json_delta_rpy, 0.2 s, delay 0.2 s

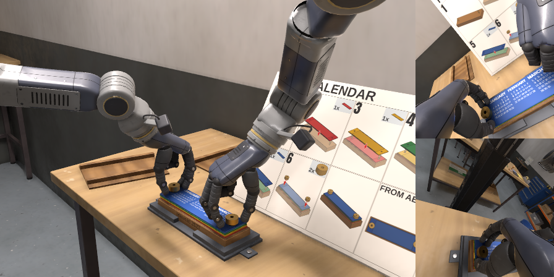R 379 -91 57, 0 0 -100, -88 47 0, 31, tips 15 24 125, 23 70 126, 6 69 125, -10 40 66, -22 39 59. L 379 85 56, -1 0 -100, -100 -4 1, 31, tips 15 -24 124, 24 -70 125, 6 -70 125, -10 -40 66, -21 -39 60. Base. Camera -85 -575 441, 61 72 -33, 76 -65 -1

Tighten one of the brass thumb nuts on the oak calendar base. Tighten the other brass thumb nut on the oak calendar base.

{"right": {"position": {"x": 0.8, "y": 0.6, "z": 0.7}, "rotation": {"roll": 0.0, "pitch": 0.0, "yaw": 5.9}, "grip": 0.31}, "left": {"position": {"x": 1.0, "y": 1.1, "z": 0.3}, "rotation": {"roll": -0.1, "pitch": -0.3, "yaw": 5.9}, "grip": 0.33}}
